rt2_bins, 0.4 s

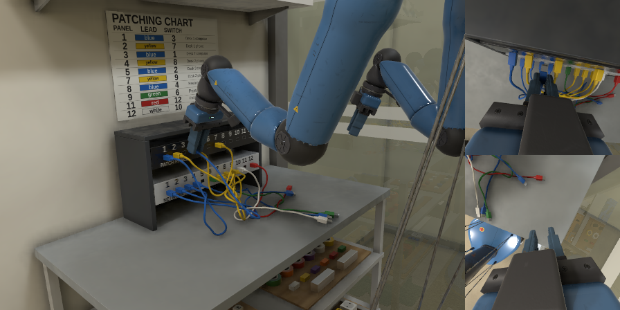R 386 -340 218, 38 7 -92, 56 -81 17, 24. L 623 110 217, 43 1 -90, 0 -100 -1, 14. Base. Camera -140 761 437, 67 -70 -24, -73 -69 -4

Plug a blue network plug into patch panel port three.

0 128 128 128 128 128 128 190 131 128 120 127 128 128 255 128 128 128
